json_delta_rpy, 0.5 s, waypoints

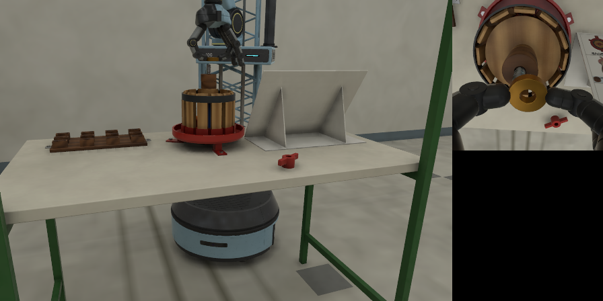R 607 59 1036, 0 -1 -100, -52 86 -1, 37, tips 0 -31 158, 30 94 177, 0 29 159, -30 95 176. Base. Camera 1792 330 1063, -95 -17 -28, -19 98 2

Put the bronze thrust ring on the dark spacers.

{"arm": {"position": {"x": 1.8, "y": -13.0, "z": -23.6}, "rotation": {"roll": -0.4, "pitch": -0.1, "yaw": -0.1}, "grip": 0.14, "thumb": {"thumb_x": 0.0, "thumb_y": 15.3, "thumb_z": -7.0}, "index": {"index_x": 0.0, "index_y": -0.1, "index_z": 0.1}, "middle": {"middle_x": 0.0, "middle_y": -23.1, "middle_z": -10.1}, "ring": {"ring_x": 0.0, "ring_y": 0.3, "ring_z": 0.1}}}
